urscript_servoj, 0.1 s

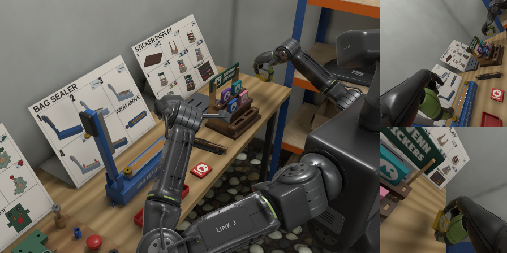R joints 47 36 -19 81 24 -76 4, 638 -403 124, 12 -26 -96, 99 -1 13, 29, tips 15 16 124, 16 76 125, 6 45 63, -10 43 56, -22 42 51. L joints 63 78 -37 132 76 -60 24, 442 234 298, 39 -11 -92, -78 48 -39, 41, tips 15 -8 124, 14 -85 125, 6 -43 74, -10 -41 66, -21 -39 60. Torso joints 381. Base. Camera -242 778 946, 60 -53 -60, -66 -75 0
servoj([0.8283, 0.6341, -0.3329, 1.4148, 0.4205, -1.3286, 0.0773]) # right
rq_move(178) # right
set_thumb([0.015, 0.016, 0.124]) # right
set_index([0.016, 0.076, 0.125]) # right
set_middle([0.006, 0.045, 0.063]) # right
set_ring([-0.010, 0.043, 0.056]) # right
set_little([-0.022, 0.042, 0.051]) # right
servoj([1.1070, 1.3577, -0.6482, 2.3044, 1.3184, -1.0419, 0.4194]) # left
rq_move(146) # left
set_thumb([0.015, -0.008, 0.124]) # left
set_index([0.014, -0.085, 0.125]) # left
set_middle([0.006, -0.043, 0.074]) # left
set_ring([-0.010, -0.041, 0.066]) # left
set_little([-0.021, -0.039, 0.060]) # left
set_torso([0.381])
set_base([0.000, 0.000, 0.0000])

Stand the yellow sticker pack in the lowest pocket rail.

servoj([0.8272, 0.6354, -0.3319, 1.4176, 0.4211, -1.3297, 0.0778]) # right
rq_move(217) # right
set_thumb([0.016, 0.034, 0.121]) # right
set_index([0.017, 0.059, 0.122]) # right
servoj([1.1075, 1.3593, -0.6471, 2.3064, 1.3191, -1.0421, 0.4204]) # left
set_index([0.014, -0.086, 0.125]) # left
